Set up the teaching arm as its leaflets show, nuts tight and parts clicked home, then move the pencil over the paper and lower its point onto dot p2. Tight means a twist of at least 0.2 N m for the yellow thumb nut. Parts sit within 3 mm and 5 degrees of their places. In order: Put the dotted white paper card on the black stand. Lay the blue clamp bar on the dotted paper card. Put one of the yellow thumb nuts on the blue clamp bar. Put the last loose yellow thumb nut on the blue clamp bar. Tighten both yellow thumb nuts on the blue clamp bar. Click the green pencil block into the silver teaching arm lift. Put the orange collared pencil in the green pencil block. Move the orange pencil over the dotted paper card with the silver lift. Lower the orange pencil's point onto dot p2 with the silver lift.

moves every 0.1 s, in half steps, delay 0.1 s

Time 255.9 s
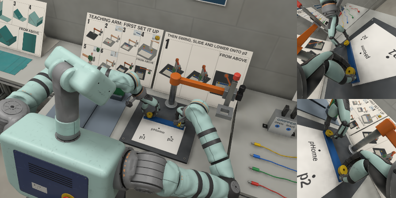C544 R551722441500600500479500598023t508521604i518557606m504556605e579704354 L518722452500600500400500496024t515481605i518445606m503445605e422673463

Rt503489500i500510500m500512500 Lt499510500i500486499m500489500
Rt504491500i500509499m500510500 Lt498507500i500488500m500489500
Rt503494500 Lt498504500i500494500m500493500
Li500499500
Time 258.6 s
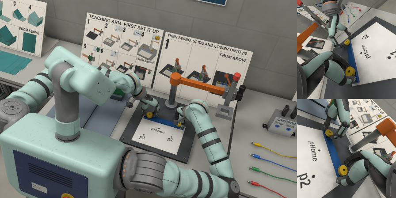C544 R551722441500600500479500598044t512511604i518568605m503568605e579704354 L519722453500600499400500497024t513483604i518446606m503448606e422674463

L496498498500550500500t501482496i500514496m501505497
L496496496500548500500t502478494i499517494m501507496
L496496496500544500500t501480494
L496496496500528500500t500480494i499518494
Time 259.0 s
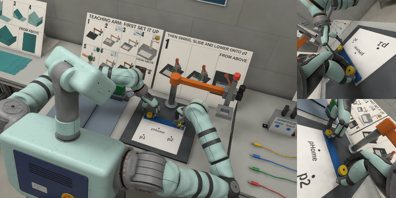C544 R551722441500600499479500598044t512511604i518568605m503568605e579704354 L519722453500600500406500533019t514480604i518446606m503450605e424677462

Lt498481494m500505498
L496496496500502500500
hold
hold
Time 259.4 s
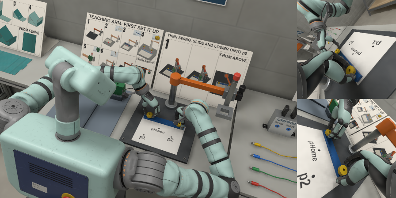C544 R551722441500600500479500598044t512511604i518568605m503568605e579704354 L519722453500600499410500544019t515479604i518446606m503450605e426679461

L496494496500488500500t498490498i500509497m500503499
L496492496500476500500t501500500i500501500m501500500
L496492496502482500500t501501500i500499500m500499500
Lt501501500i500498500m500499500
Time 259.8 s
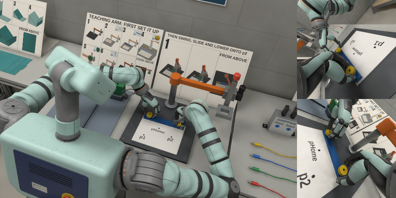C544 R551722441500600499479500598044t512511604i518568605m503568605e579704354 L519722453500600499407500536020t515480604i518445606m503449605e424678462

L496494496500498500500t501502499i500498499m500498499
Lt500502499i500498499m500498499
Lt499508500i500491499m500488499
Lt498509501i500489500m500485500
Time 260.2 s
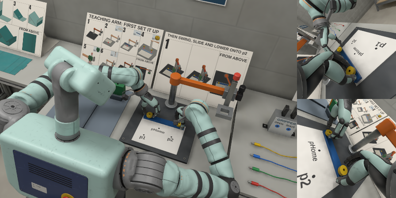C544 R551722441500600500479500598044t512511604i518568605m503568605e579704354 L518722453500600500406500533025t515482604i518443606m503446605e424677462

Lt498506501
Lt498502500m500494500
Li500499500
hold
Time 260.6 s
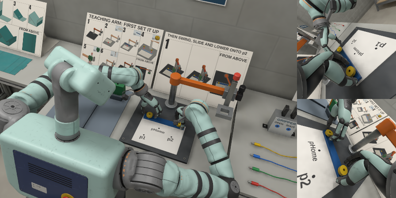C544 R551722441500600500479500598044t512511604i518568605m503568605e579704354 L518722453500600500406500533044t513489604i518432606m503432605e424677462

R498492498502498498500 L496492498
R498472498504488496500e501496508 L490470501500498500500
R496452498505478493500t500497500i500502500m500503500 L478446504498496500500
R482450502509472491500i500503500 L449440510492486499500e449462515
R466458506509468491500i500502500 L419446517488478499500
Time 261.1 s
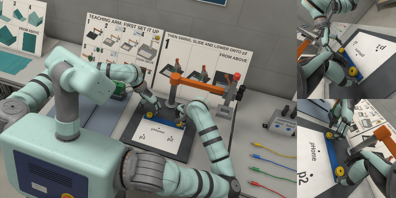C544 R551717441503600502471499596045t512511604i518568605m503568605e580702355 L516716453500600499405500532044t513489604i518432606m503432605e422673463

R457464511509466491500t501495500i500504500m500504500 L404456522486474499500
R453466513509468491500t501498500i500502500m500502500 L398464525486474499500
R451468513509468491500t500494500i500506500m500506500 L396474527486474499500
R449468515509468491500t500498500i500502500m500502500e489500551 L397480529486474499500
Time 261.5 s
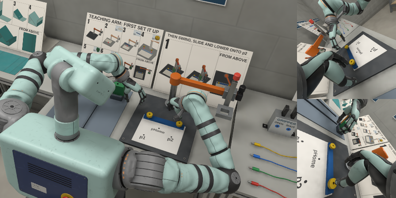C544 R543709444509599511448495585053t513506604i518572605m503572605e580699362 L497706458502599490401504513044t513489604i518432606m503432605e400667466

R442472522509468491500t500493500i500507500m500507500e483502562 L397486529484474500500
R435474529509468491500t500498500i500501500m500501500e477500569 L395492529484474500500
R423476536509468491500t500493500i500506500m500506500e468500578 L395494529486474499500
R416480543509468491500t500498500i500502500m500502500e459502583 L395494529486474499500
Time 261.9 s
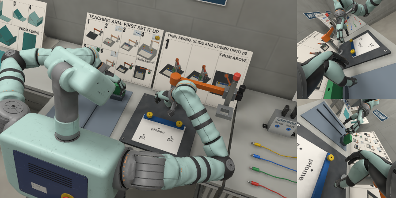C544 R531703450512597520428495569063t513501604i518578605m503578605e577699374 L475703464507598480400505492044t513489604i518432606m503432605e376665462

R413484548509472491500t500493500i500507500m500507500e451502584 L395494529486474499500
R413488548509474493500t500498500i500502500m500502500e444502580 L395494529486474499500
R413490550507476493500t500494500i500505500m500506500e440502575 L395494531486474499500
R413492552507478493500t500498500m501503500e433500571 L397494529486474499500
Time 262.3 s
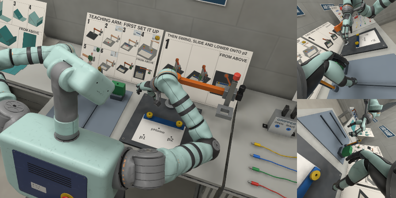C544 R512700461514595529414497551074t512496605i518583605m503583605e567698393 L452702471513595472404505472044t513489604i518432606m503432605e356661450

R415492551508478495500t500495499i500505499m501506500e431498566 L399494529486476499500
R417494551508478495500t500498500i499501500m500502500e428496560 L402496527486476499500
R420500557508482495500t500497499i500503499m500504500 L418494523490480501500
R428506560506488497500 L441494516494486501500
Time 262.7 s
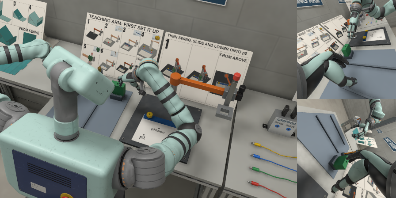C544 R492699473513593535406500535080t512492604i518587605m504587605e552696408 L430701478520592466412502453044t513489604i518432606m503432605e343655437

R449510552504494500500 L471496507496492500500
R468510540
R486504522
hold
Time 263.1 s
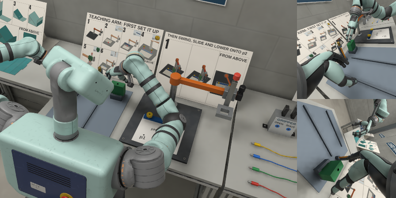C544 R480701485512592538404501529080t512490603i518587605m504590605e539694416 L421701480523590464415500447044t513489604i518432606m503432605e340653433

R504498498
hold
hold
hold
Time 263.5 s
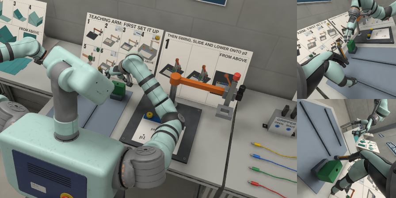C544 R479702486512592538404500529080t512490603i518587605m504590605e539695416 L421701480523591464415500447044t513489604i518432606m503432605e340653433

hold
R504496496 L504498496
R506496495
R504496498 L504496498
L502496498
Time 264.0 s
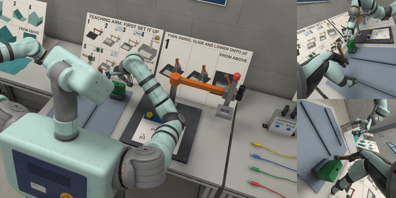C544 R480702486512592538404500529080t512490603i518588605m504590605e539695416 L422701480523591464415500447044t513489604i518432606m503432605e340653433

hold
hold
R498518504
R495540511
R495544507
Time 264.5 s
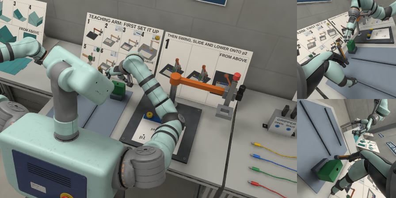C544 R480703487512592538404500529080t512490603i518588605m504590605e539696416 L422701480523591464415500447044t513489604i518432606m503432605e340653433

R498536500502500502500
R502520498
R502504496500500500500
hold
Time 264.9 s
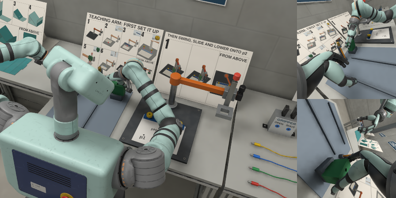C544 R479712488511591539404499529080t512490603i518588605m504590605e537701414 L422701480523591464415500447044t513489604i518432606m503432605e341653433

hold
Rt500504502i500497501m500497500
Rt500506502i500495501m500495500
hold
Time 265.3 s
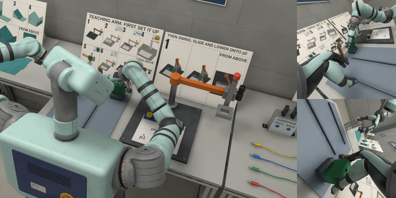C544 R479712488512592538404500529080t512492604i518586605m504588605e537700414 L422701480523591464415500447044t513489604i518432606m503432605e341653433

Rt500505500i500498500m500495500
Ri500505499m500495500
Rt500501500m500495500
Rt500497500m500495500
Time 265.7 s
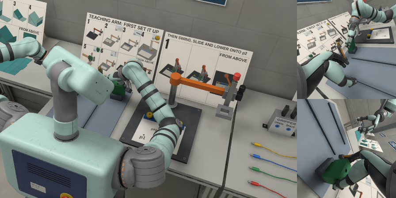C544 R479712488512592539404500529072t513498605i518583606m504582605e537700414 L422701480523591464415500447044t513489604i518432606m503432605e341653433

Rt500496500m500495500
Rm500495500
Rm500495500
R502494498t500504501i500499500m500499500
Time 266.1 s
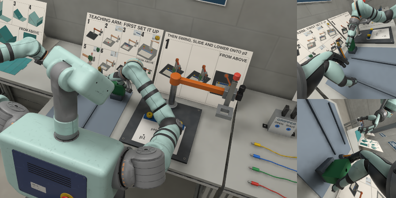C544 R479712488512592539404500529075t512494605i518586605m504577605e537700414 L422701480523591464415500447044t513489604i518432606m503432605e341653433

R502484498t500512502i500494502m500498500
R502470496t501519502i499490502m500496499e495490507
R501460494t501518502i500491502m500495500
R499458492i500492501m500492499
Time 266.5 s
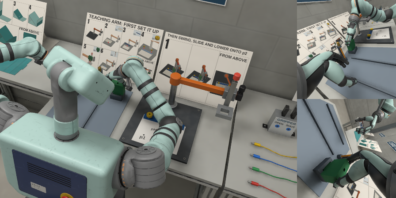C544 R479708488512592538404500529064t513502606i517579607m504577605e537699415 L422701480523591464415500447044t513489604i518432606m503432605e341653433

R497458490t499513500m500490499
R497462488
R501476490t499514500
Rt500515500
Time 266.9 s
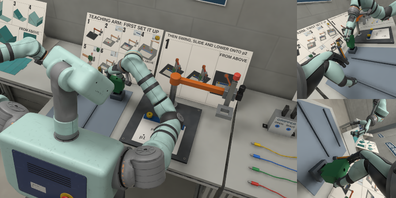C544 R478700486512591539404500529062t513501606i518577607m503576605e538694417 L422701480523591464415500447044t513489604i518432606m503432605e341653433

hold
hold
R514482476
R531466454
R548456441
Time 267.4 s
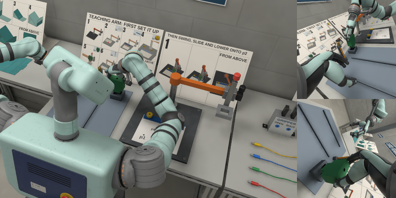C544 R479698484512592539404500529062t513502606i518578607m503576605e540694416 L422701480523591464415500447044t513489604i518432606m503432605e341653433

R559452433
R570452436
R576456442e562480463
R583462451496500500500e560482459
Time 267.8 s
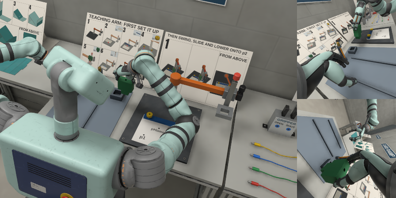C544 R492689471512591539404499529062t513502606i518578607m503576605e554690410 L422701480523591464415500447044t513489604i518432606m503432605e340653433

R590466456496500498500e560480455
R594468460e557482450
R597470464e553482446
R597472466496500498500t499515500e549480447
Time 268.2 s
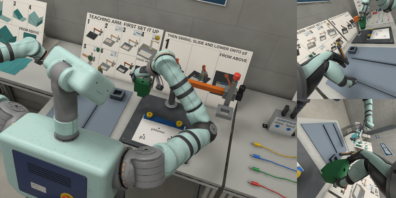C544 R511682461512592538404500529062t513502606i518578607m503576605e567686399 L422701480523591464415500447044t513489604i518432606m503432605e340653433

R597474466e543480447
R595472466e538480446
R595472466498500498500e534478446
R597474466496500498500e531478448
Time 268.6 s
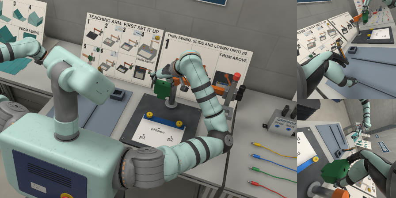C544 R532677454512592537404501529062t512502605i518577607m503576605e577682387 L422701480523591464415500447044t513489604i518432606m503432605e340653433

R597474466e527480451
R597476468e521480453
R597482468e517480456
R599486467498502498500e514482462
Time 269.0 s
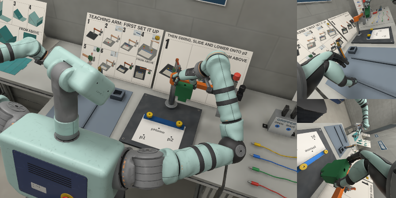C544 R553672447512593536404501529062t512502605i518577607m503576605e583678375 L422701480523591464415500447044t513489604i518432606m503432605e341653433

R599490469
R602494473
R600498475
R598504475
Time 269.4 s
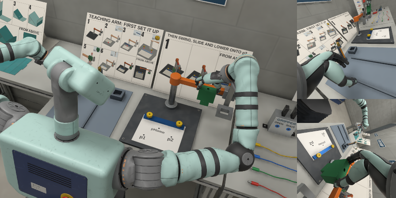C544 R575670441512593535404502529062t512502605i518577607m503576605e586674367 L422701480523591464415500447044t513489604i518432606m503432605e341653433

R590510480
R565518491
R538524502
R516516502
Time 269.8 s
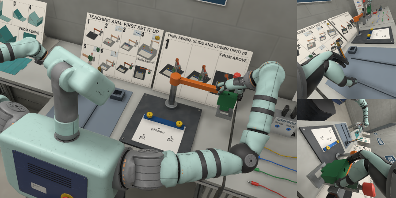C544 R593673437512593535404501529062t512502605i518577607m503576605e587672364 L422701480522591464415500447044t513489604i518432606m503432605e341653433

R504502500
hold
hold
hold
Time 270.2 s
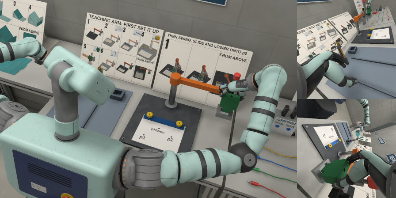C544 R596675438513593534404502529062t512502605i518577607m503576605e586673365 L422701480522591464415500447044t513489604i518432606m503432605e341653433

hold
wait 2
R496496498
hold
hold
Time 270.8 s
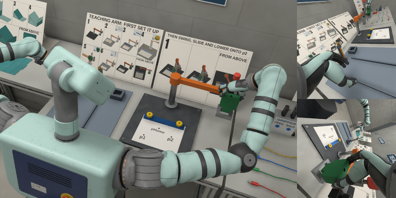C544 R595675438513593534404502530062t512502605i518577607m503576605e586673365 L422701480522591464415500447044t513489604i518432606m503432605e341653433

hold
R496504498
R496512498498500502500e497516508
R498518498
R498520498
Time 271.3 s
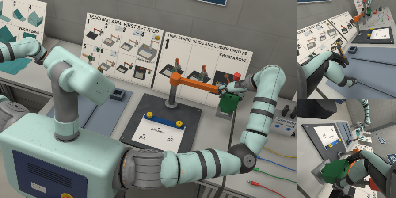C544 R595677438512593534404502529062t512502605i518577607m503576605e586674365 L422701480522591464415500447044t513489604i518432606m503432605e341653433

R498520498
R498518498
R500514496
R500508496
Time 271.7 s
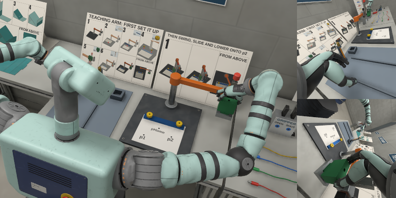C544 R595682438512593534404502530062t512502605i518577607m503576605e586678365 L422701480522591464415500447044t513489604i518432606m503432605e341653433

R498506498
R498506498
hold
hold
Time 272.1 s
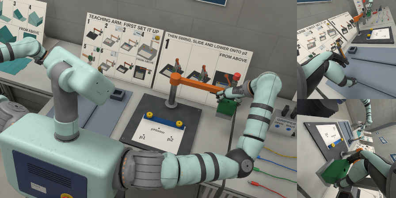C544 R595684438512593534404502530062t512501605i517577607m503576605e586680364 L422701480523591464415500447044t513489604i518432606m503432605e341653433

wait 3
R500498500t500511501i500498500m501494501
R500494500t500508501i500501500m501496501
Rt500505500i500502499
Rt499503500i500502499m500496500
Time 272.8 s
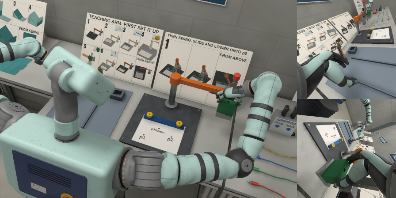C544 R595684438512593534404502530063t512501605i517578607m504576606e586679364 L422701480522591464415500447044t513489604i518432606m503432605e341653433

Rt499502500i500502500m500496500
R498494498t499501500i500501500
hold
R500494498
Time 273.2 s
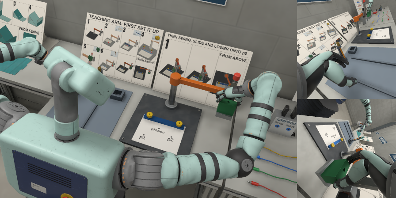C544 R595684438512593534404502529066t513500605i518581607m504576606e586679365 L422701480522591464415500447044t513489604i518432606m503432605e341653433

Rt499501500i500501499
hold
hold
Ri500501500
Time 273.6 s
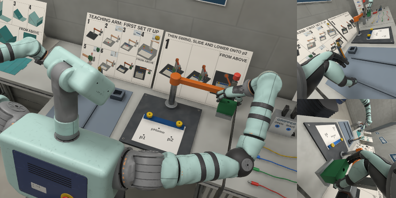C544 R595683438512593533404502529066t512500605i518580606m504576606e586679365 L422701480522591464415500447044t513489604i518432606m503432605e340653433

hold
Rt500501500m499496499
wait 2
R500494496m500498500
R500492496t499500500m501500500
Rt500499500i500501500m501501500
Rt500498500i500502500m500502500
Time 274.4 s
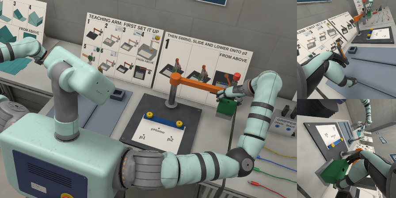C544 R595683438512593533404502529067t512500605i518581606m504577606e586678364 L422701480522591464415500447044t513489604i518432606m503432605e341653433

Rt500497500i500503499m500502500
R498492498t500500501i500500501m500500501
R491470495t500495499i500504499m500507500
R479450488t501501500i500499500m499502500
R448454483m499500499
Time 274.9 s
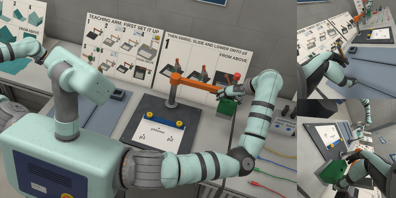C544 R594680438512593533405502530072t512497605i518584606m504580606e586676364 L422701480522591464415500447044t513489604i518432606m503432605e341653433

R416468483500500500500t501506501i500495501m500495499
R403484492498506502500t500503500i500497500m500497500e499514494
R398494507496512504500t500505499i500494499m500495500e497518510
R400502523497518506500t500501499i500492499m500495500e495516525
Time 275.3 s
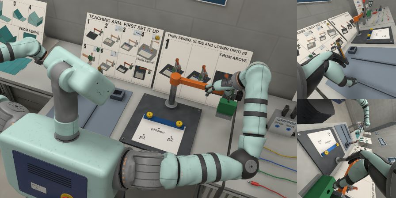C544 R579673436513594533405503532067t513500605i518581606m504578605e587675361 L422701480522591464415500447044t513489604i518432606m503432605e341653433

R401508533497522506500t500503500i500496500m500495500e492514537
R403508536497522506500t500504500i500495500m500495500e489512545
R403510536497522506500t500505500i500495500m500495500e485508552
R404510538497524508500i500496500e482506556
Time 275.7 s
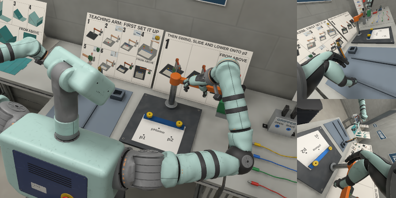C544 R557675442515595527411501546058t513503605i518574606m504573605e586677367 L422701480522591464415500447044t513489604i518432606m503432605e341653433

R404510538497524508500t500504500i500495500m500495500e478502561
R404510538497522506500t500504500e475500567
R404510538497522506500t500504500i500495500m500496500e469498572
R404510540497522506500t500504500e463496572
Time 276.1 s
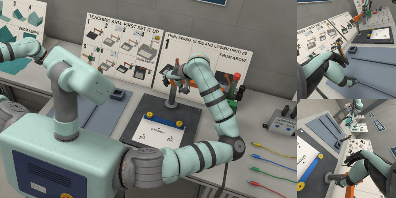C544 R536678451516597520421500561047t513508605i517568605m504568605e581677380 L422701480522591464415500447044t513489604i518432606m503432605e341653433

R406508540497522506500t500504500i500497500m500497500e456494575
R406508538497522506500t500504500e452494574
R406508540499520506500i500497500e444494574
R406506542499518506500i500499500m500499500e437494571
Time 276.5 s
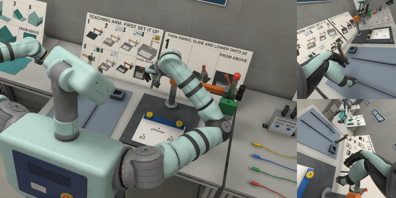C544 R516681460515598514433500574039t513512605i517565605m504564605e573674396 L422701480522591464415500447044t513489604i518432606m503432605e341653433

R406508544498518504500t500502500i500498500m500499500e431492568
R406508544498518504500i501500500e426492564
R408506544498516504500e422494559
R410506546498516504500i500501500
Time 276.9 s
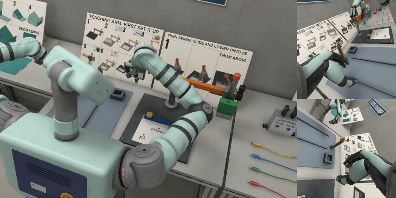C544 R495683470514599509444500583036t513515605i518563605m504563605e558671411 L422701480522591464415500447044t513489604i518432606m503432605e341653433

R411506548498516504500
R415510551500514504500
R423512554500510504500
R447512550502506502500
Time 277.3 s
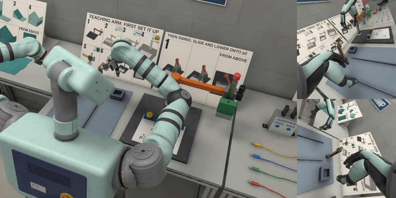C544 R476685482512599505454501589035t513515605i518564605m504563605e539668422 L422701480522591464415500447044t513489604i518432606m503432605e341653433

R470510541
R486504522
R496500504
hold
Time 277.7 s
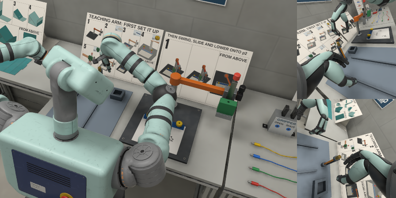C544 R467688491512599504457501590035t513515605i518564605m504563605e528668425 L422701480523591464415500447044t513489604i518432606m503432605e341653433

hold
hold
hold
hold
R504496496
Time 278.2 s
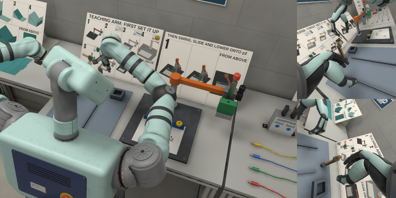C544 R467688491511599505457500590035t513515605i518564605m504563605e528668425 L422701480523591464415500447044t513489604i518432606m503432605e341653433

hold
hold
hold
B501504500
B502516501
